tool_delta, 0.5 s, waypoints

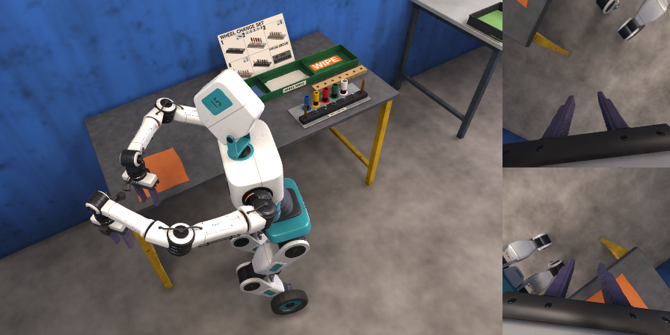R -519 1274 951, 0 100 0, -93 0 36, 51. L -591 1276 762, 0 100 0, 94 0 -35, 50. Base. Camera 2264, -6 76 65, 100 8 0

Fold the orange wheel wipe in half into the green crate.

R500500500500500500500 L501499501500500500500 B512498327
